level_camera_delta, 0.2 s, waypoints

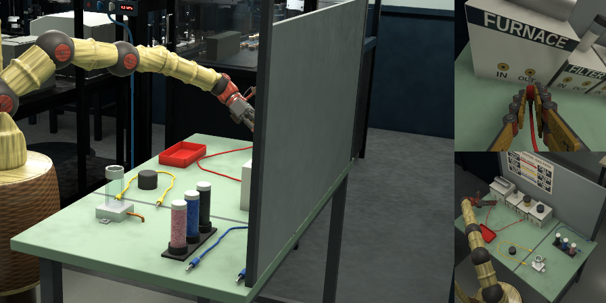R 177 654 2221, 65 57 -50, -36 -35 -87, 13. Camera 720, 1 30 95, 100 -4 0

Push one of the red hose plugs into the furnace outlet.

R504500498500501501487
